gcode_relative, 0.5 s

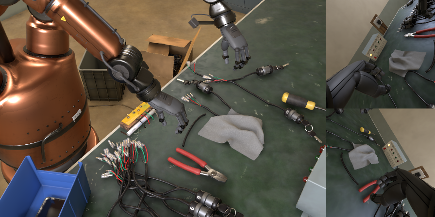R 553 109 116, -1 -1 -100, 93 37 -2, 28, tips 13 19 105, 18 60 105, 3 59 106, -11 60 102. L 578 379 161, 1 0 -100, -96 28 -1, 26, tips 12 -20 105, 18 -59 105, 3 -58 105, -10 -59 102. Camera 933 -371 755, -47 55 -69, 79 61 -5

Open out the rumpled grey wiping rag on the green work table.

T1 G91 G1 X36.0 Y92.8 Z-47.0 A0.5 B-1.0 C0.1 S27.9
T2 G91 G1 X7.6 Y23.4 Z-20.2 A-0.1 B0.2 C-2.7 S26.1
